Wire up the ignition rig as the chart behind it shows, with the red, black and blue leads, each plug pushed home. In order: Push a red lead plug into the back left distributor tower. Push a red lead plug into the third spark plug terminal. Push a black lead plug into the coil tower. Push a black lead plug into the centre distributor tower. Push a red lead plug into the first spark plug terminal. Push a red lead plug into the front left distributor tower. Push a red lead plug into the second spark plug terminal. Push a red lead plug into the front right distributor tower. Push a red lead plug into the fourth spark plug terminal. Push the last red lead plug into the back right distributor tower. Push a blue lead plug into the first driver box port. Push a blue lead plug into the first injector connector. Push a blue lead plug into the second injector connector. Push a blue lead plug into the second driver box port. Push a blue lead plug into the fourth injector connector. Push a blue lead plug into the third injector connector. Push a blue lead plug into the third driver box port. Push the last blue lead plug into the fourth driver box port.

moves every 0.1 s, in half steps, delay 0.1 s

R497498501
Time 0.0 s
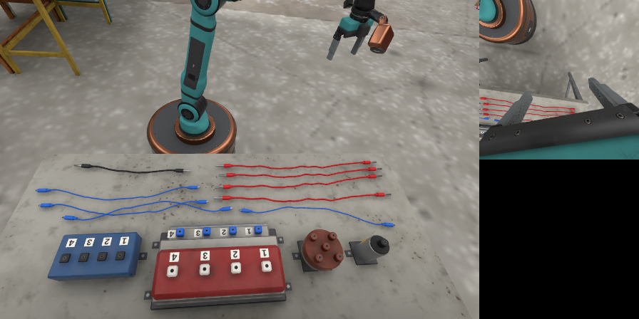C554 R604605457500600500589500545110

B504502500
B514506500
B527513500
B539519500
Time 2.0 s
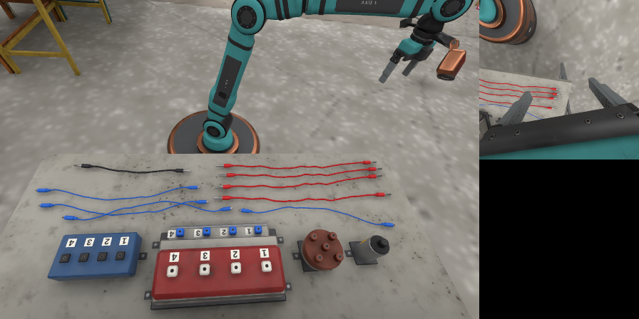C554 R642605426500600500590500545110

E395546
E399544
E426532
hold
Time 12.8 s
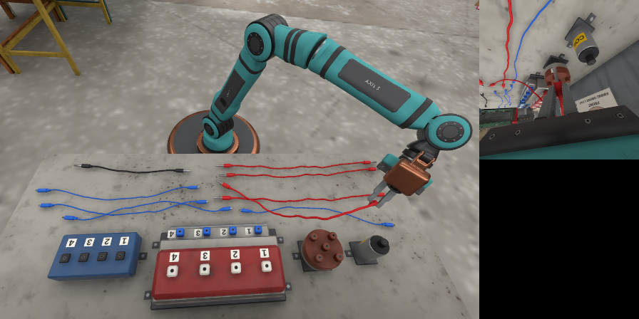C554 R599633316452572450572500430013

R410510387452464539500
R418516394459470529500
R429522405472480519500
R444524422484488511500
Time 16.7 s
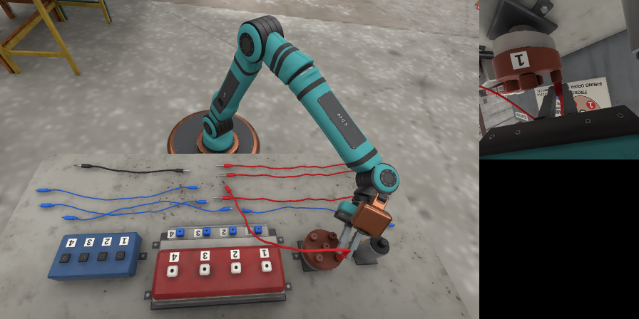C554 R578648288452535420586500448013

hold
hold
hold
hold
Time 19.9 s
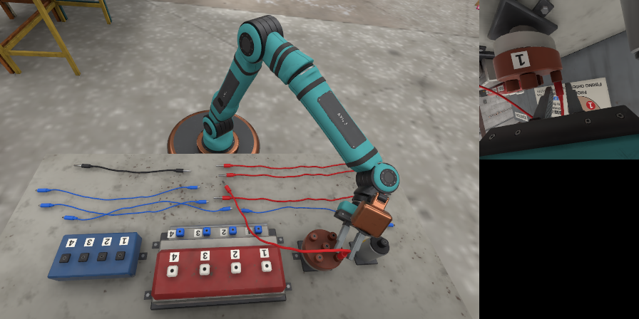C554 R579648288452536420586500448024

R517464579507492496500
R489458591516478492500
R458458590528462488500
R436462583537448484500
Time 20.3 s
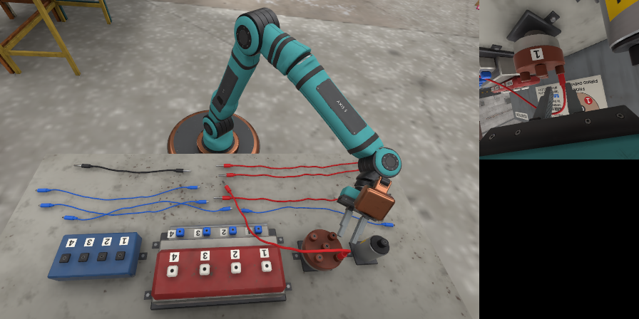C554 R581644299456540420588501452024

R433468574543440484500
R436474566544438487500
R440478559543438491500
R440480555542440496500
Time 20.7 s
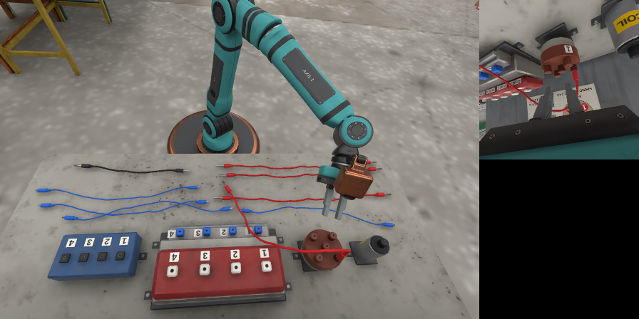C554 R571639311483560422598501480024

R438482553542442497500
R436484554542442501500
R433486555544440506500
R432488558545436510500
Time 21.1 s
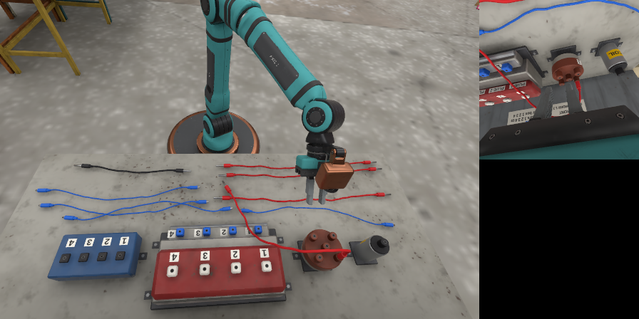C554 R561637320508577437599501513024

R430488561546434516500
R427492561545432518500
R425496560544430525500
R423504556541430529500
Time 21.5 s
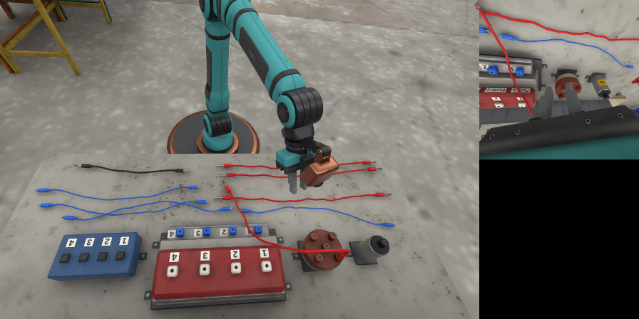C554 R550635329519591462588501547024

R420508553540430534500
R419514552537432538500
R417518553533432541500
R418522552529432544500
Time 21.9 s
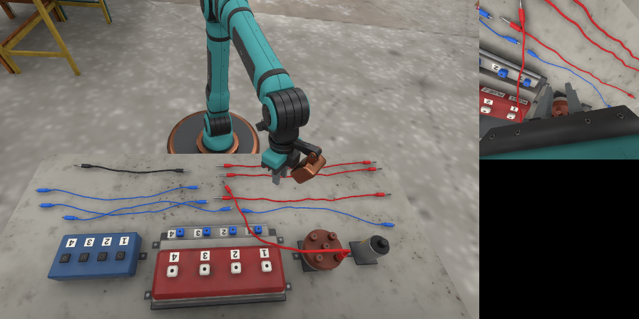C554 R537636337513599489564500577024

R419528548524432546500
R418534543521432550500
R421542538516432552500
R423548535510434551500
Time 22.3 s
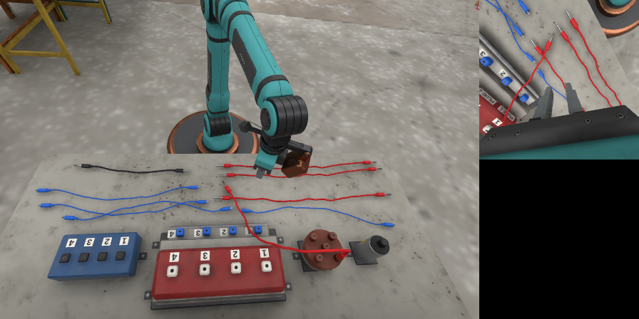C554 R525641345490599503531500595024

R429554532504440546500
R437556528501452538500
R449558522499466528500
R464552513499478518500
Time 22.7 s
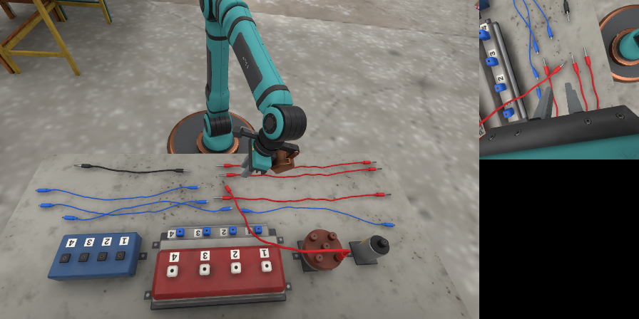C554 R513649350465594499497499600024

R477540506
R488524503
hold
hold
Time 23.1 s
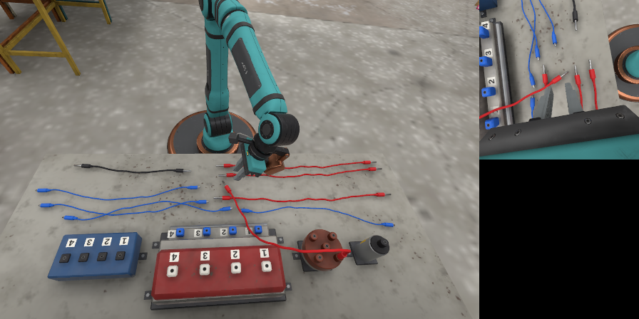C554 R508657351458591496488499599024

R498498502
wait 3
R500498502
hold
R501500504
hold
hold
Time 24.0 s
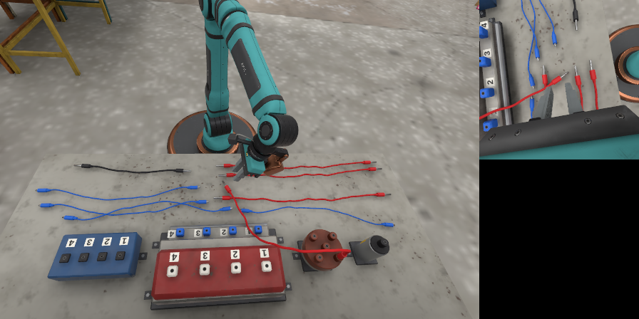C554 R508657351458591496487499599024

hold
R496504498500510498500
R493510493501522496500
R489516491499538494500
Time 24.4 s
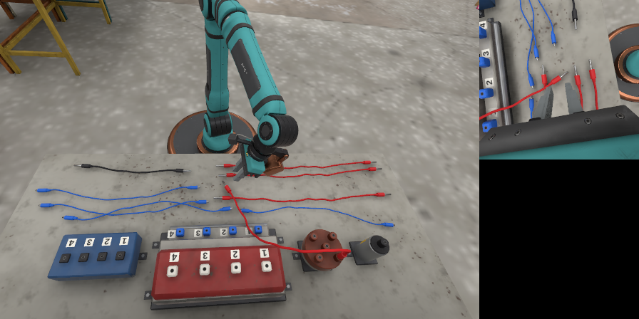C554 R508658352458591497490499599024

R489520489499550492500
R488520492498560492500
R490522492498564492500
R489520493497564492500
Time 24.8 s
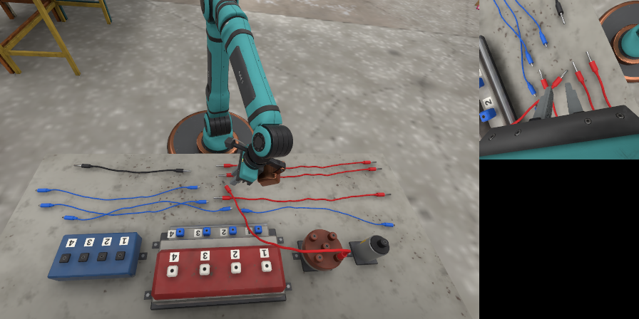C554 R506661350463593507517500598024

R492522494496564491500
R492522494495564491500
R492522497494564492500
R491524496494564494500
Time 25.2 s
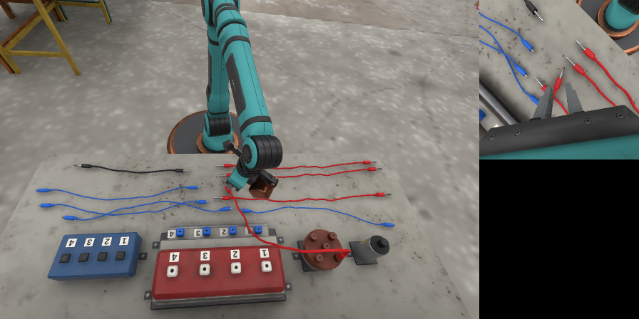C554 R505665348472594517551500586024

R493522497494562494500
R494524499493560495500
R496526501493556496500
R497534503494542495500
